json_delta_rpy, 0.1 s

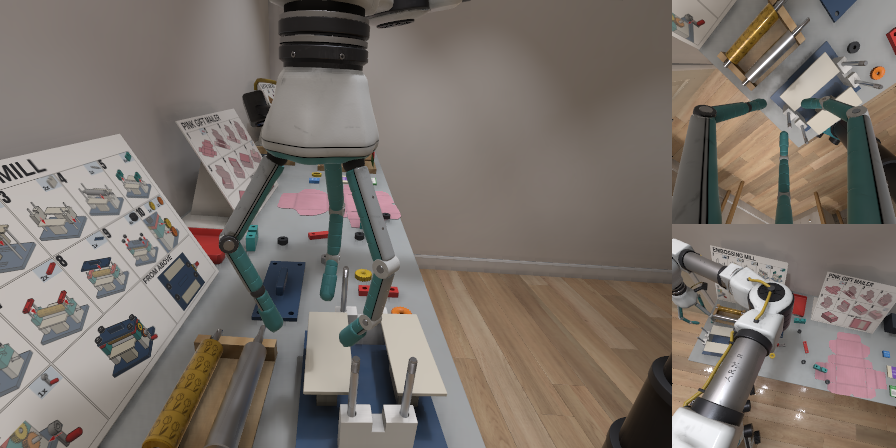R 549 -117 170, -1 0 -100, -100 7 1, 60, tips 0 -37 199, 31 18 200, -32 18 200. Base. Camera 633 127 364, -34 -86 -38, -93 35 5

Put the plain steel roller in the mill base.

{"arm": {"position": {"x": 4.4, "y": -3.4, "z": -0.1}, "rotation": {"roll": 0.0, "pitch": 0.0, "yaw": 8.6}, "grip": 0.35}}
